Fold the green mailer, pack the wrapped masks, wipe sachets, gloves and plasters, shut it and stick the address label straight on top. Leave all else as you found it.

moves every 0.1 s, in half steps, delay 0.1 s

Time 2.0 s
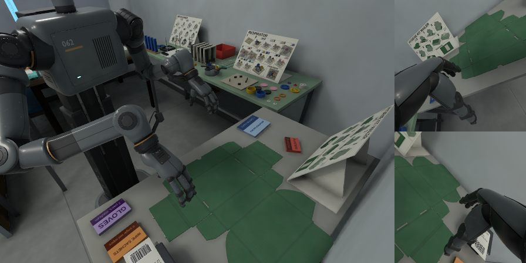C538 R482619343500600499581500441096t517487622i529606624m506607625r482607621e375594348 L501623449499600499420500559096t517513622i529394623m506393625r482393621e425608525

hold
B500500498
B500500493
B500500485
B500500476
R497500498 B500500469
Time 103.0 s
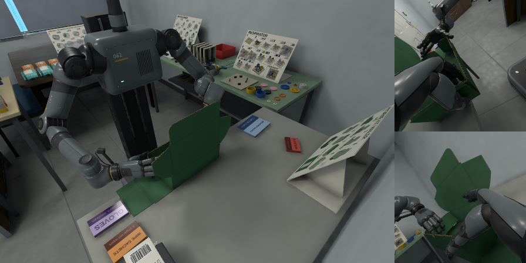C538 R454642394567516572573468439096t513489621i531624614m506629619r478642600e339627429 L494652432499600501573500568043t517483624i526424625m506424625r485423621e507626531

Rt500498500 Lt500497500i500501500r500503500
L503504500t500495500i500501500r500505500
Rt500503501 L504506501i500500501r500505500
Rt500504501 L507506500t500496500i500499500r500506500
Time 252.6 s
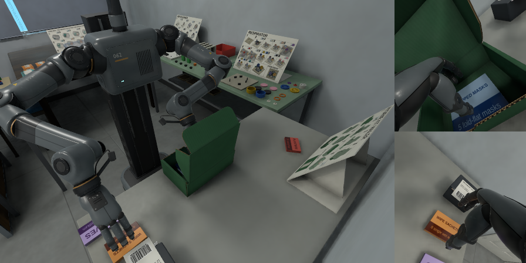C538 R442639323499600500568500427084t517496624i528597625m506597625r483597621e348579385 L496646395503600493436507576067t517499624i527412625m506418625r483407621e526595496

Lt500497500i500504500m500505500r500504500
Lt500497500i500504500m500505500r500504500
Lt500496500i500505500m500505500r500504500
Lt500496500i500505500m500505500r500505500
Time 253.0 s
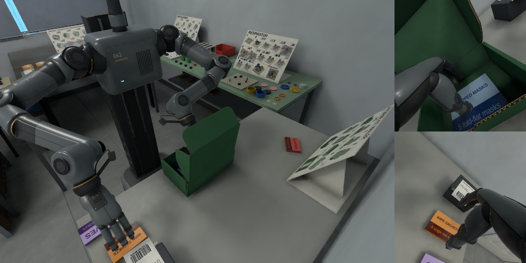C538 R442639324499600500568500427084t517496624i528597625m506597625r483597621e348579385 L496646395503600493436507576056t517494624i527418625m506426625r484413621e526595496

Lt500496500i500505500m500505500r500505500
Lt500496500i500505500m500505500r500505500
Lt500496500i499505500m500505500r500505500
Lt500495500i499506500m500505500r500505500
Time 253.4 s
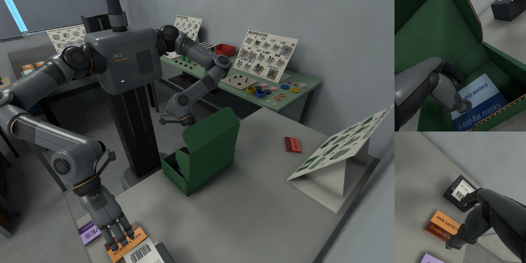C538 R442639324499600500568500427084t517496624i528597625m506597625r483597621e348579385 L496646395503600493436507576046t517490624i526423625m506431625r484418621e526595496

Lt500495500i499506500m500505500r500505500
Lt500495500i499506500m500505500r500505500
Lt500494500i499506500m500505500r500505500
Lt500494500i499506500m500505500r500505500
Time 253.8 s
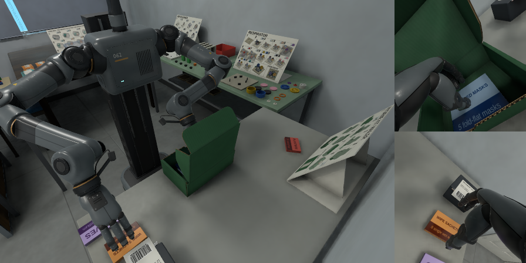C538 R442639324499600500568500427084t517496624i528597625m506597625r483597621e348579385 L496646395503600493436507576032t517483624i525432625m506438625r485425621e526595496

Lt500494500i499506500m500505500r500506500
Lt500494500i499506500m500505500r500506500
Lt499494500i499506500m500506500r501506500
Lt499494500i499507500m500505500r501506500
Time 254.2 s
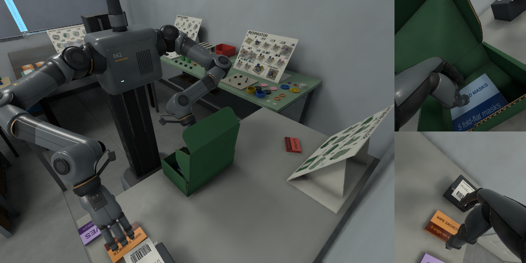C538 R442639324499600500568500427084t517496624i528597625m506597625r483597621e348579385 L496646395503600493436507576018t517476624i525439625m506445625r486432621e526595496

Lt500494500i499507500r501506500
Lt500493499i499507499r501506500
Lt500493500r501506500
L499498502i500497500m500493500r500502500
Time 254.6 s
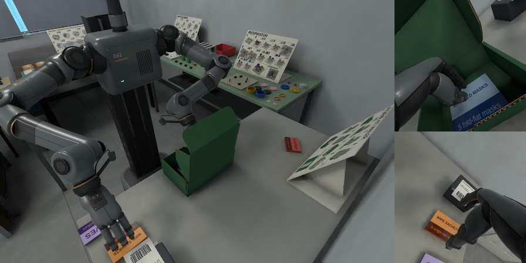C538 R442639324499600500568500427084t517496624i528597625m506597625r483597621e348579385 L496646395503600493436507576004t517468624i524448625m506449625r486440621e526595496

R496496502 L495474511502496501500t500503500i501485501m500488500r500495500
R493492503498498499500 L490446525505494503500t500510500i501484501m500483500r499492499
R495492504 L484450557505498503500t500516500i502482500m500482500r499487500
L482476591504506501500t500518500i502483499m500483500r499484500e525486565
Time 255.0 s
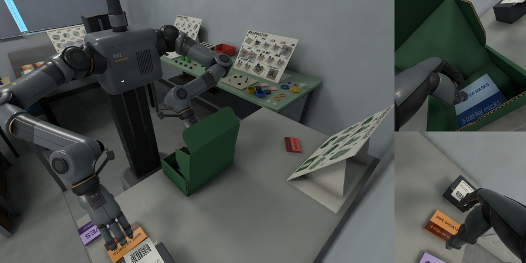C538 R441638324499600499569500427084t517496624i528597625m506597625r483597621e347578385 L495639399502600495434505575021t517472624i525434626m506434625r486435621e526594497

L505494604503514500500t500518500i502482499m500484500r498481500e529480594
R502498501 L534498600502520501500t500515500i501485500m500485500r499486500e529466618
L555498595502522501500i501491500r499489500e522450635
L563500594502522501500e508436641
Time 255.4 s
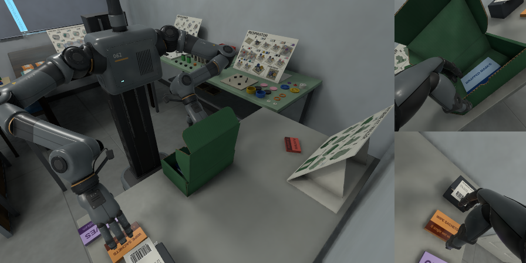C538 R441638324499600499569500428084t517496624i528597625m506597625r483597621e347578385 L498637420501600496443504582063t517493624i527413625m506413625r484415621e532589516

L569500586500516500500e495426629
L575500578500510500500
L582498568500508500500
L589498558
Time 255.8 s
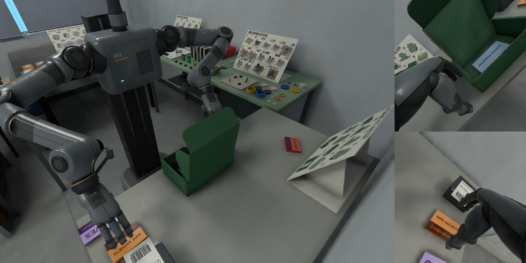C538 R441637324499600499569500428084t517496624i528597625m506597625r483597621e347577385 L513637438501600496452504588068t517496624i527411625m506411625r484411621e532574544

L597492532502498501500
L605486504502494501500
L610486487500490500500
L612486484501488498500
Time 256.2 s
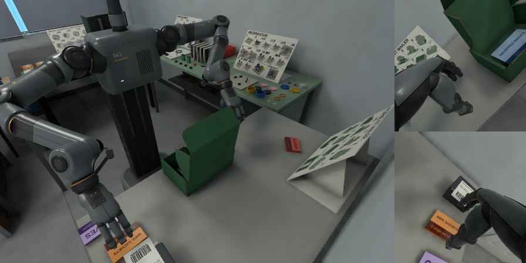C538 R441637324499600499569499428084t517496624i528597625m506597625r483597621e347577385 L535635443500600496451503587068t517496624i527411625m506411625r484411621e528562554

L611484485501490498500
L605482486498490499500
L570486491
L527494497
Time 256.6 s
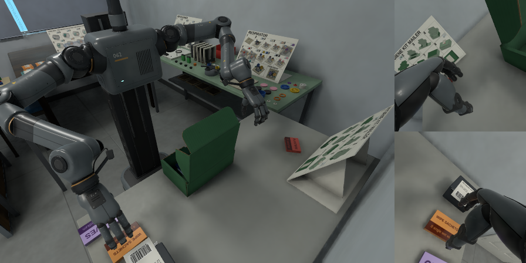C538 R441637324499600499569500428084t517496624i528597625m506597625r483597621e347577385 L558632439501600496444504583068t517496624i527411625m506411625r484410621e530563550

hold
hold
hold
hold
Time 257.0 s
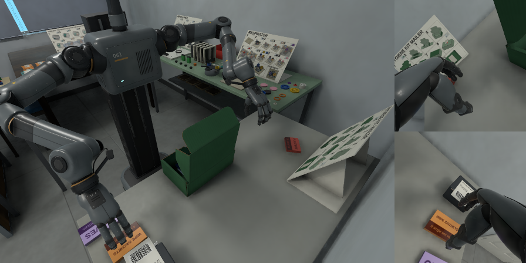C538 R441637324499600499569500428084t517496624i528597625m506597625r483597621e347577385 L559631439501600496444504583068t517496624i527411625m506411625r484410621e530563549

hold
L499500502
L499500502
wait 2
Li500499500
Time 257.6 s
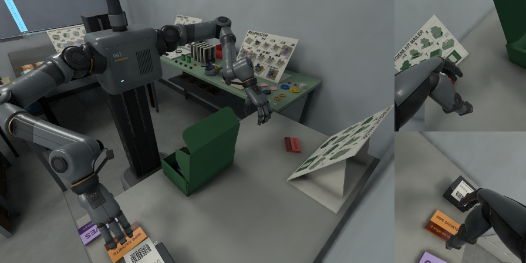C538 R441637324499600499569500428084t517496624i528597625m506597625r483597621e347577385 L559632439501600496444504583068t517496624i527411625m506411625r484410621e530563549

Lt500503500i500496501m500498500
Lt500509499i501490500m500493500r500496500
Lt500514499i501489500m500487500r499489500
Lt500514498i501491499m500486500r499489500
Li501493498m500490499r499488500
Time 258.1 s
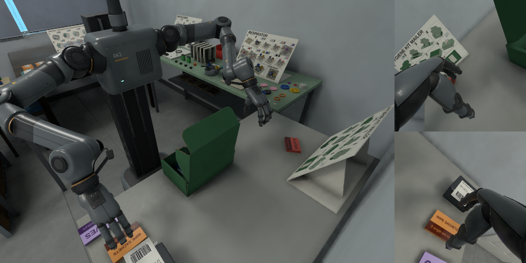C538 R441637324499600499569500428084t517496624i528597625m506597625r483597621e347577385 L559632439501600496444504583091t516507623i529399625m506400625r483403621e530563549

hold
Lm500498500
hold
R500512500 Lr500499500
